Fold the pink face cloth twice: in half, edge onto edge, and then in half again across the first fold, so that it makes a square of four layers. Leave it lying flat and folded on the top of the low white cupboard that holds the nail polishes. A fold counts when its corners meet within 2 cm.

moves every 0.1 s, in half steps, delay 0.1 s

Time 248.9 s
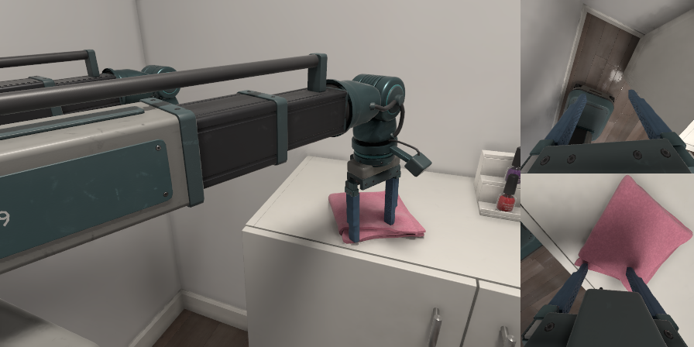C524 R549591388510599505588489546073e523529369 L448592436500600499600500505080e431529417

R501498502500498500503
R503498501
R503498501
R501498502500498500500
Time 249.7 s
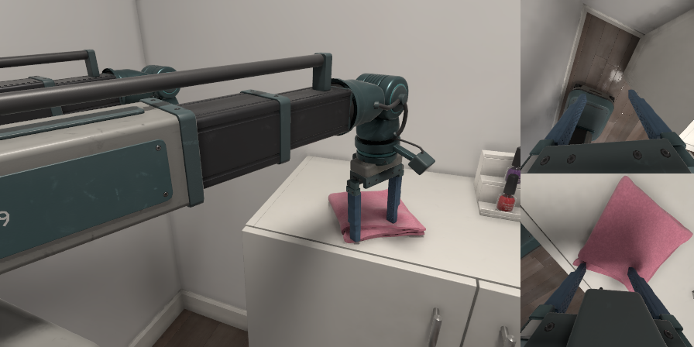C524 R550591389509599505587490548080e525529371 L448592436500600499600500505080e431529417

hold
R499492498 L499492498
R499478498e502482499 L499480498e500482500
R499464498e502466499 L497464499e500466500
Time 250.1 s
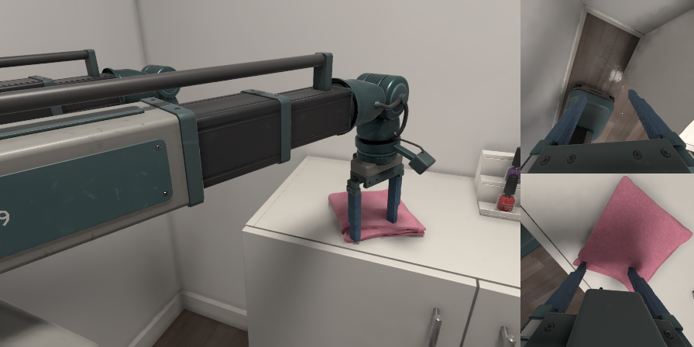C524 R550591389509600505587490548080e525528371 L448591436500600499600500505080e431528417

R499454498e502460499 L497454499e500460500
R497456499e503458501 L497456499e500458500
R497468499e501472502 L499468498e500472500
hold
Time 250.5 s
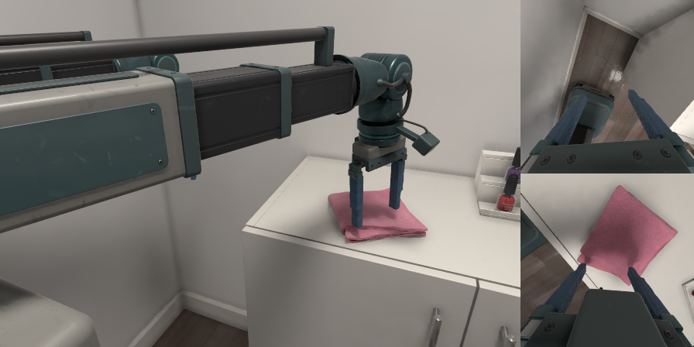C524 R550583389509600505587490548080e525520371 L448583436500600499600500505080e431520417

hold
R504498498500498500500
R507496496
R513496491499496503500
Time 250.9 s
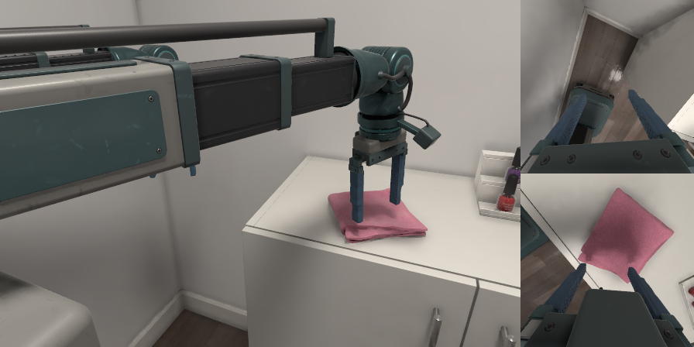C524 R550582389509600505587490548080e525519371 L448582436500600499600500505080e431519417

R520496487499494503500
R528496485498492501500
R533496485498492501500
R538496483499490503500
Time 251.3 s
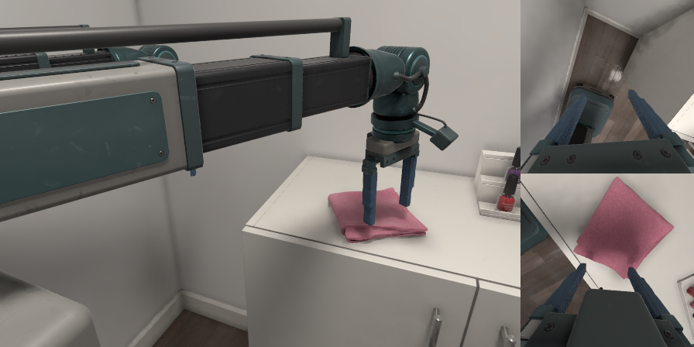C524 R555582387507600504585492552080e530519369 L448582436500600499600500505080e431519417

R539496480499488503500
R541496479496488502500
R543496478496488502500
R545496479497488504500
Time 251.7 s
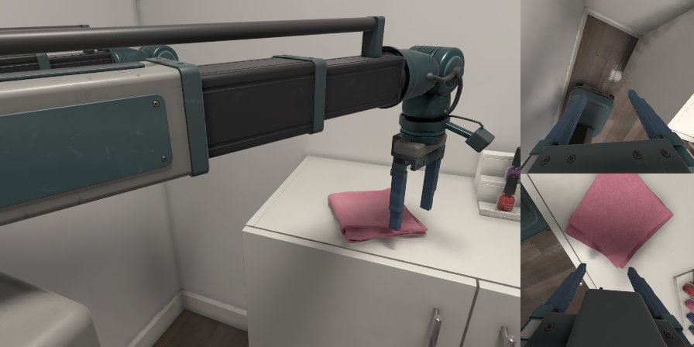C524 R564582383505600503580494559080e540519367 L448582436500600499600500505080e431519417

R545496479499488503500
R544496480498490501500
R540496482496490502500
R537496484497490504500
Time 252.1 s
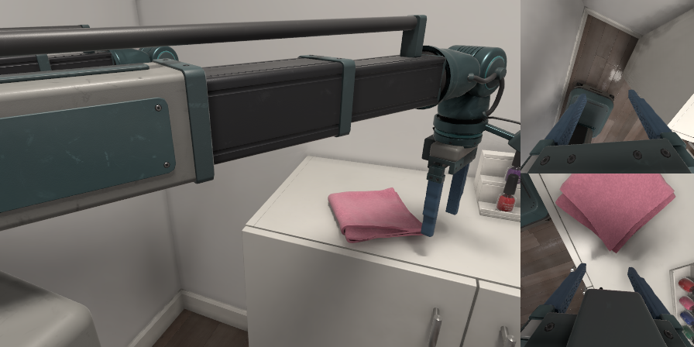C524 R574582379502600502575497566080e551519365 L448582436500600499600500505080e431519417

R534496483499490503500
R528496485498492501500
R523496488498494501500
R515496490500496500500
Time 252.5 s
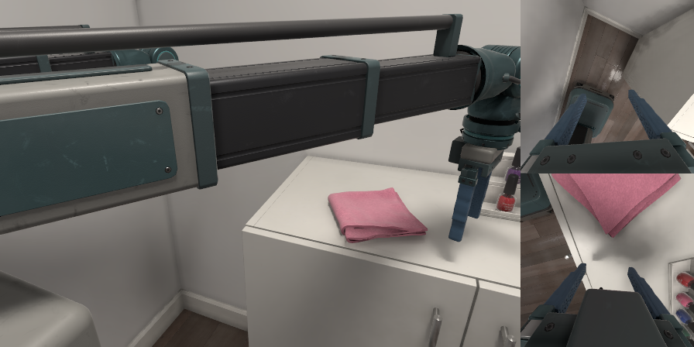C524 R582582375500600501570500572080e560519363 L448582436500600499600500505080e431519417

R510496493500498500500
hold
hold
hold
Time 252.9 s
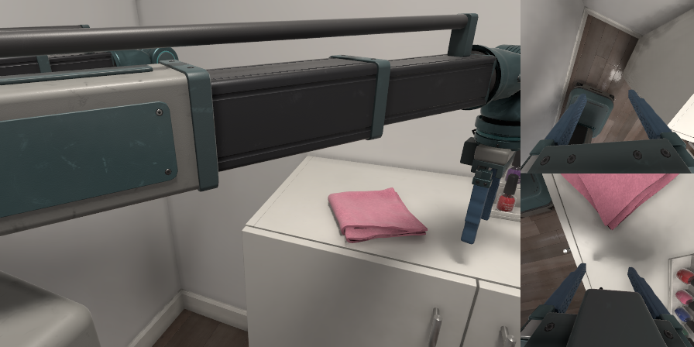C524 R585582374499600500568500573080e563519362 L448582436500600499600500505080e431519417

R496496502500498500473
R496496505500494500500
R494496510502490499500
R491496514502488499500
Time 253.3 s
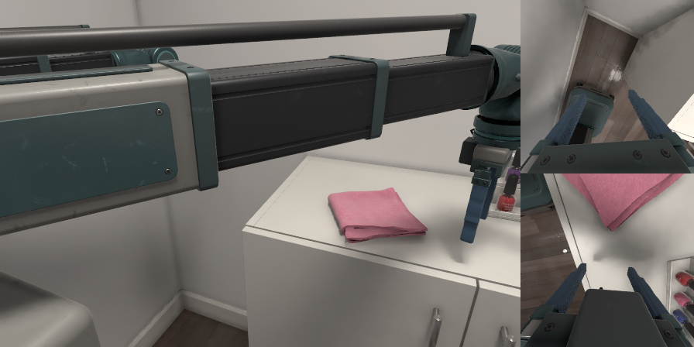C524 R585582375499600500566500575071e563519363 L448582436500600499600500505080e431519417

R490496516502484499500
R489496519502482499500
R487496522504478498500
R484496526504474498500
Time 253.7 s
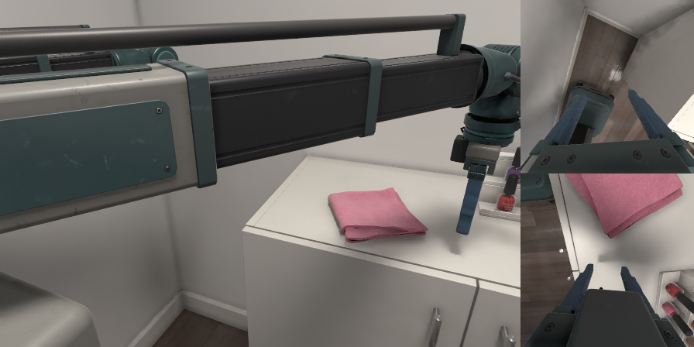C524 R583582379500600502556499583053e561519365 L448582436500600499600500505080e431519417

R482494527502474499500
R483496529502472499500
R484496531504470498500
R483494533504470498500
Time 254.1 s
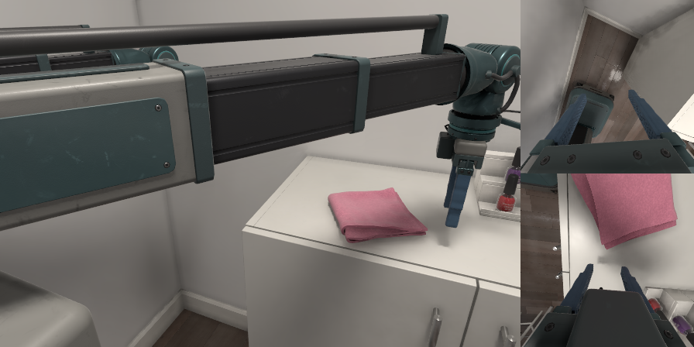C524 R580582385500600504537497593053e558519370 L448582436500600499600500505080e431519417

R481494532504470498500
R482494531504470498500
R483494529504472500500
R483494529504472500500
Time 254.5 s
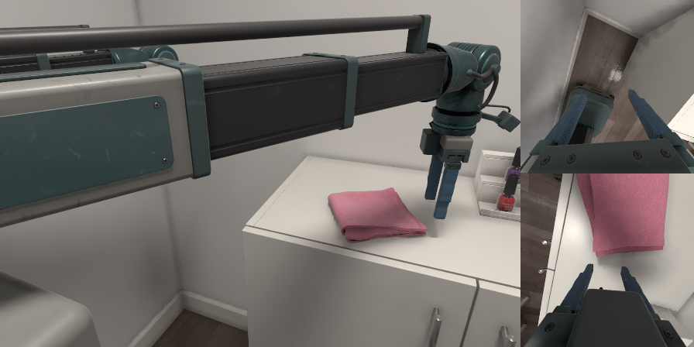C524 R576582393500600506514494599053e555519374 L448582436500600499600500505080e431519417

R485494528504472498500
R487494527502474499500
R485494523502478499500
R486494521502480499500
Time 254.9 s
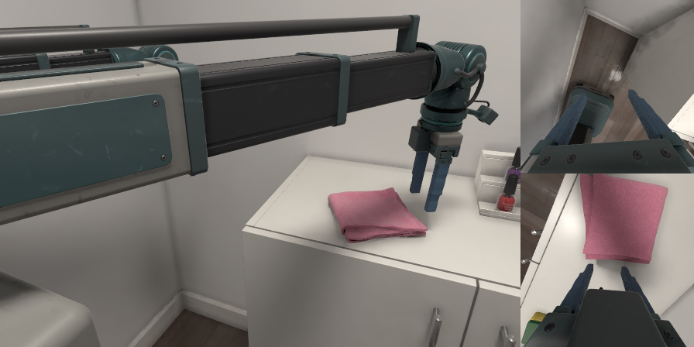C524 R573582399499600508494492599053e553519379 L448582436500600499600500505080e431519417

R489494517502482499500
R491494514502486499500
R494494510502490499500
hold
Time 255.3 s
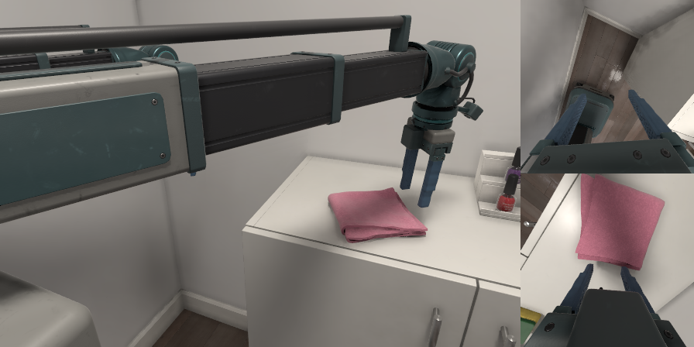C524 R571582403499600509482490598053e552519382 L448582436500600499600500505080e431519417

R496496502500498500500
hold
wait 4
R499498498 L497498499
L497500499
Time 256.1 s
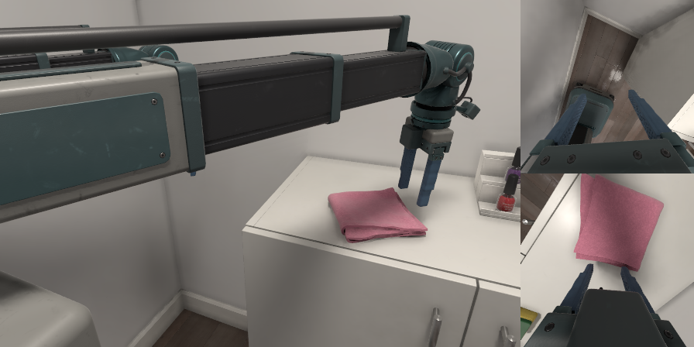C524 R571582403498600510480490598053e552519382 L448582436500600499600500505080e431519417

R497500499 L498502501
R498502501 L498504501
R498504501 L499504498
R499502498 L499504498
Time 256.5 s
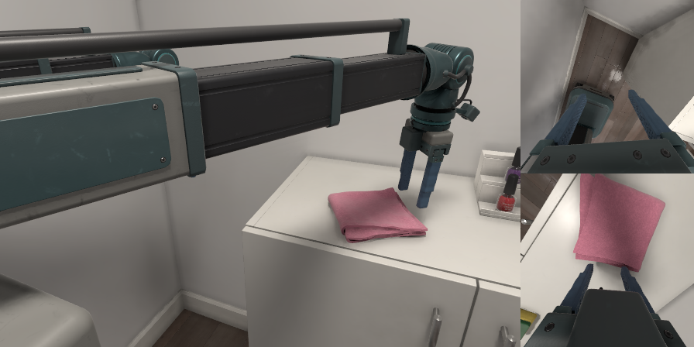C524 R571583403498600510480490598053e552520382 L448583436500600499600500505080e431520417

R499504498 L497504499
R497504499 L497506499
R497506499 L497506499
R497506499 L499506498
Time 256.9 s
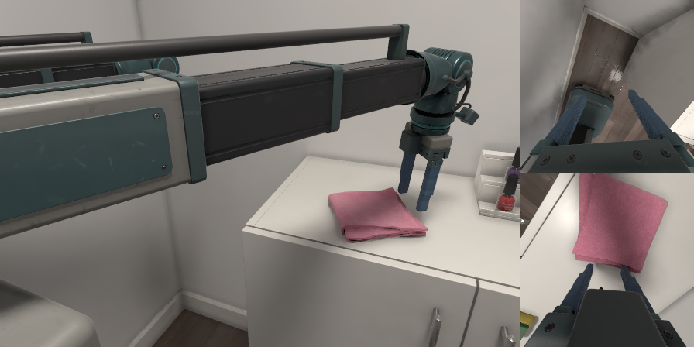C524 R571585403498600510480490598053e552522382 L448585436500600499600500505080e431522417

R499506498 L499506498
R497506499 L497506499
R497506499 L497508499
R497506499 L497508499
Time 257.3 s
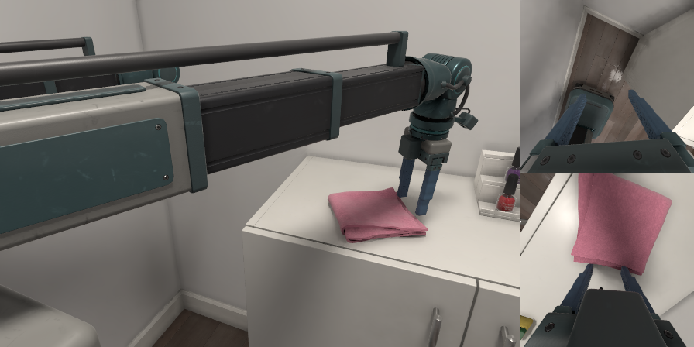C524 R571587403498600509480490598053e552524382 L448587436500600499600500505080e431524417

R499506498 L499506498
R499504498 L499506498
R498504501 L498506501
R498504501 L498506501
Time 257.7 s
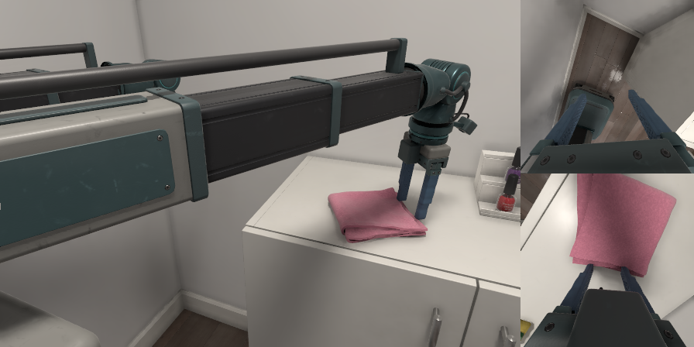C524 R571589403498600510480490598053e552526382 L448589436500600499600500505080e431526417

R497504499 L497504499
R499502498 L499504498
R499502498 L499502498
L497502499
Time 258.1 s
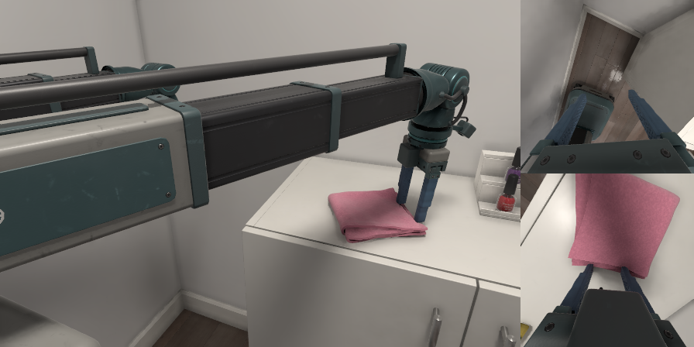C524 R571590403498600510480490598053e552528382 L448591436500600499600500505080e431528417

R497500499 L497500499
hold
L499500498
hold
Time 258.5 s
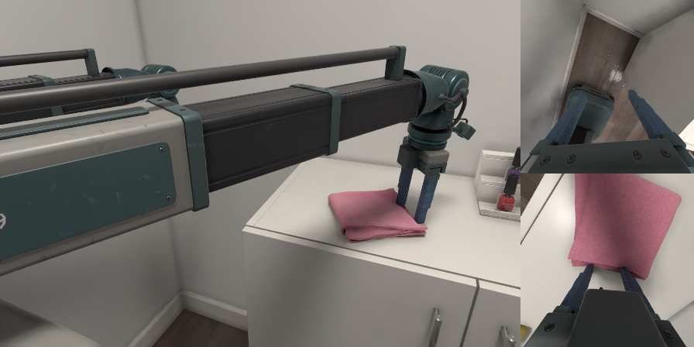C524 R571591403498600509480490598053e552528382 L448591436500600499600500505080e431528417

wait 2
R499498498
R499500498 L498500501
L498500501
hold
L499498498
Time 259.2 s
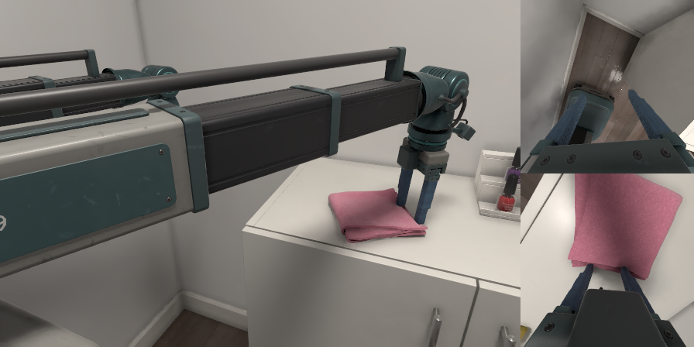C524 R571591403498600509480490598053e552529383 L448592436500600499600500505080e431529417

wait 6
R499496498500500500504
hold
R499496498500500500507
R498496501
R497496504502500499503
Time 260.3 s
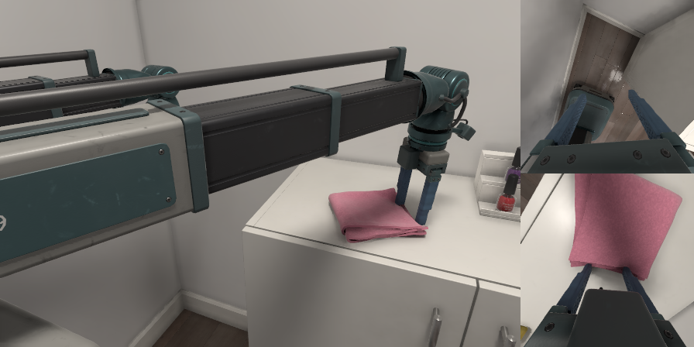C524 R571591403498600509480491598059e552529383 L448592436500600499600500505080e431529417

hold
R496496502500500500503
R497496504
R499496503500500500503
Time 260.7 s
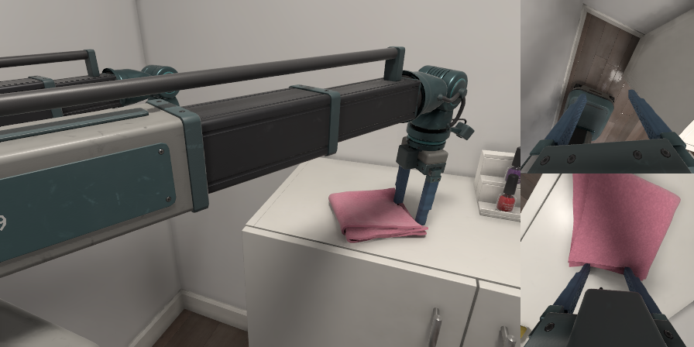C524 R571591404498600509480491598065e552529383 L448592436500600499600500505080e431529417

R497496504
R497496504500500500503
hold
R499496503500502500504
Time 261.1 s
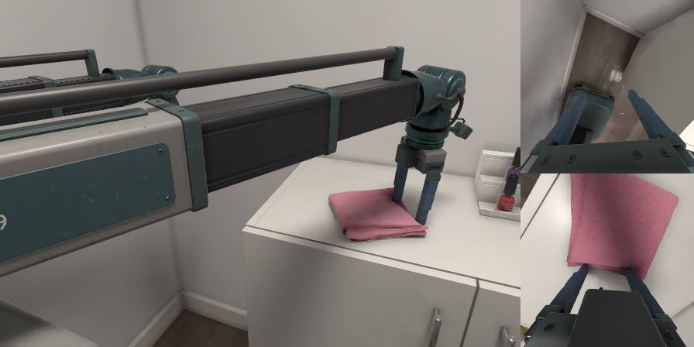C524 R571591405498600508480491598070e552529384 L448592436500600499600500505080e431529417

R497496504
R499496503502500499503
R499496503
R499496503502500499503
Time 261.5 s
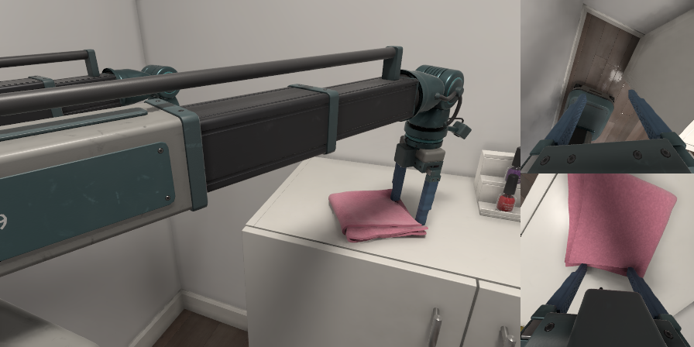C524 R571591405498600508480492598077e552529385 L448592436500600499600500505080e431529417

hold
R499496503500500500500
R498498505
hold
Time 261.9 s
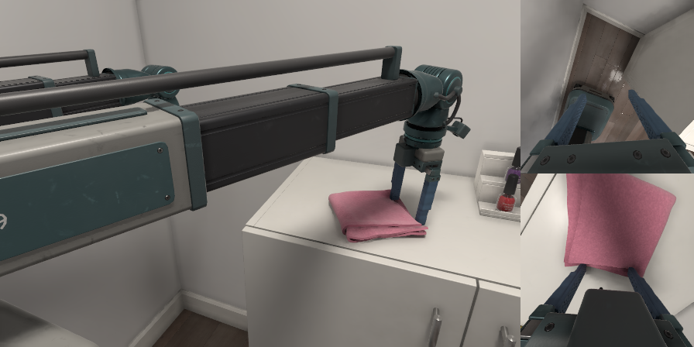C524 R571591406498600507480492598080e552529386 L448592436500600499600500505080e431529417

R499496503
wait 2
R499494503 L497496499
R499484503e497488499 L497484499e500488500
R498468501e497470499 L499468498e500470500
R499452498e498460496 L499452498e500460500
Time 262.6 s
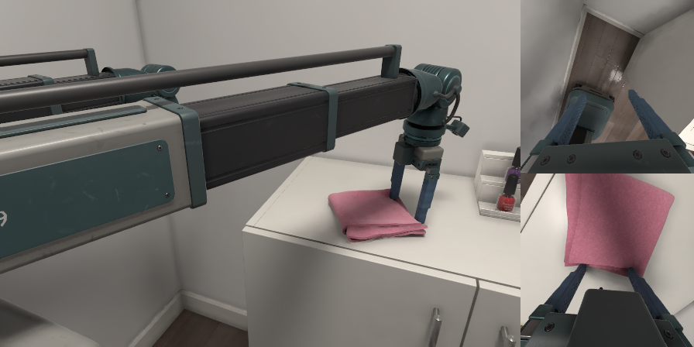C524 R571590407498600507480492598080e552528387 L448591436500600499600500505080e431528417

R499444498e498456496 L497444499e500456500
R499444498e499456498 L497444499e500456500
R497448499e498456501 L497450499e500456500
R497462499e498466501 L499462498e500466500
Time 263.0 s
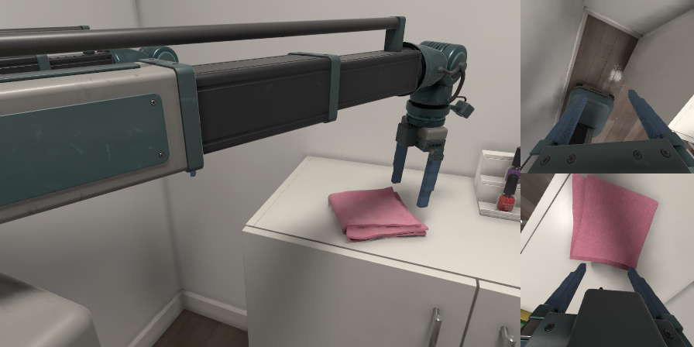C524 R571581407498600508480492598080e552518386 L448581436500600499600500505080e431518417

hold
hold
hold
hold
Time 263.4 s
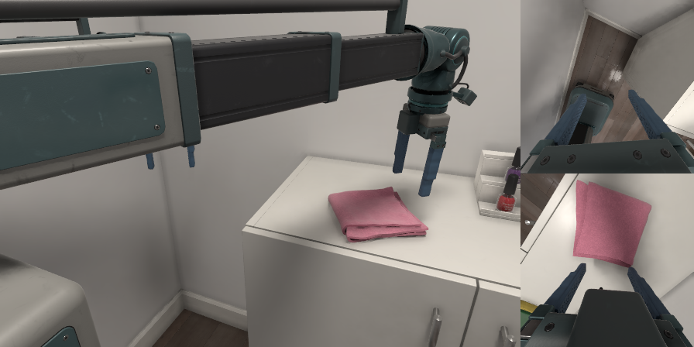C524 R571576407498600508480492598080e551514386 L448577436500600499600500505080e431514417

R500496496499504498500
R503496492499506498500
R503496485500510500500
R505496479500514500500
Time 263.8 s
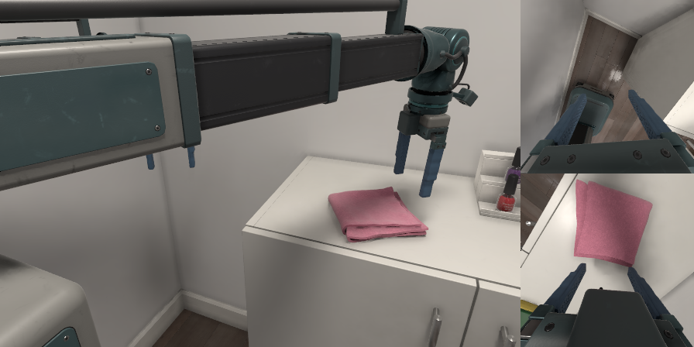C524 R571577406499600508483492598080e551514386 L448577436500600499600500505080e431514417

R507496474498518501500
R510496470498522501500
R512496467498526501500
R515496463498528501500
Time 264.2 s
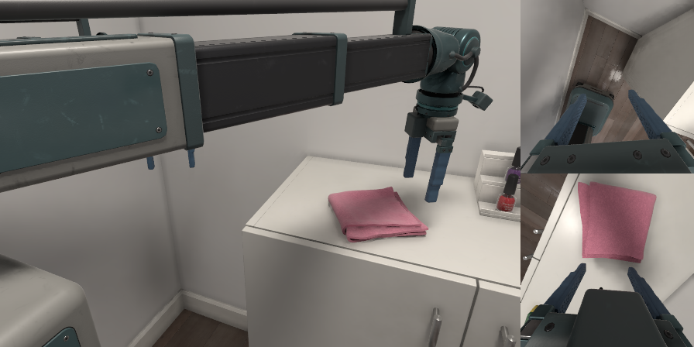C524 R573577400499600507496493600080e553514382 L448577436500600499600500505080e431514417

R516496460497530499500
R515496459496532500500
R516496456496532502500
R517496455498532501500
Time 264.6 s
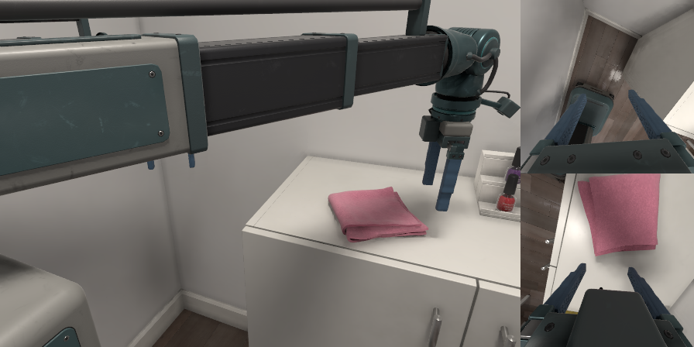C524 R577577392500600505520495598080e555514375 L448577436500600499600500505080e431514417

R517496458497534499500
R517496458496532500500
R515496459496530502500
R516496460498528501500
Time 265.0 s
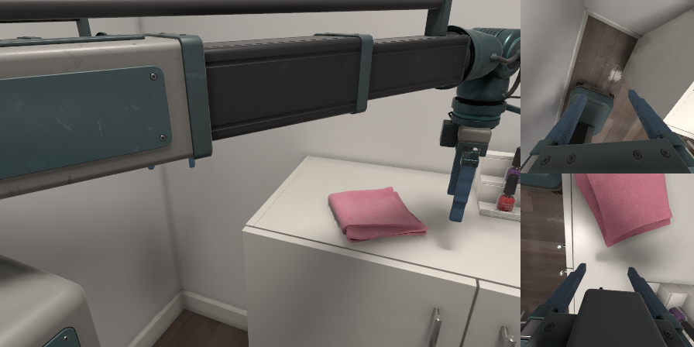C524 R581577383500600503543497590080e559514368 L448577436500600499600500505080e431514417

R513496464497526499500
R510496468497524499500
R509496473498520501500
R507496478498516501500
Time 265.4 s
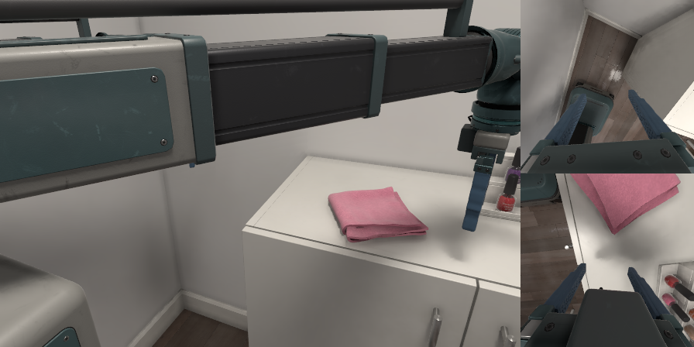C524 R584577375501600501561499579080e562514363 L448577436500600499600500505080e431514417

R503496485499512498500
R502496490499508498500
hold
R499496498
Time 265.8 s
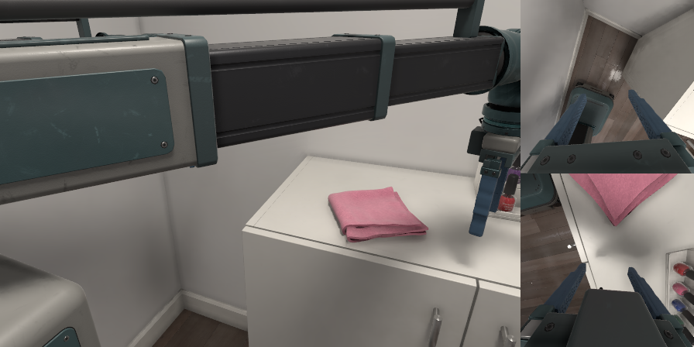C524 R586577371501600500568500573080e563514360 L448577436500600499600500505080e431514417

hold
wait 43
R497488499e502492499 L497490499e500492500
R497476499e502480499 L497478499e500480500
R497462499e502466499 L497464499e500466500
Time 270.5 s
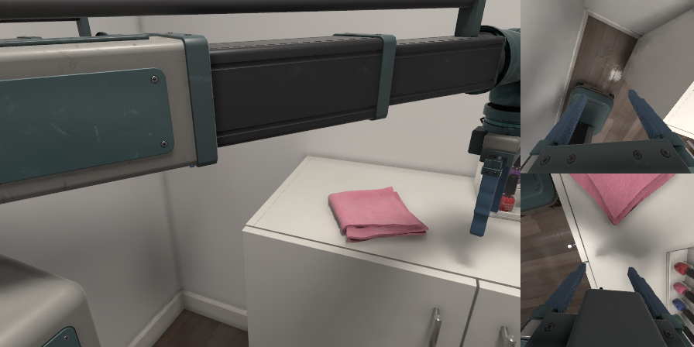C524 R586576371501600500569500573080e563513360 L448576436500600499600500505080e431513417

R497452499e502460499 L497452499e501460502
R497442499e502456499 L497442499e501456502
R497440499e503456501 L497440499e501456502
R499440498e503458501 L498440501e501458502
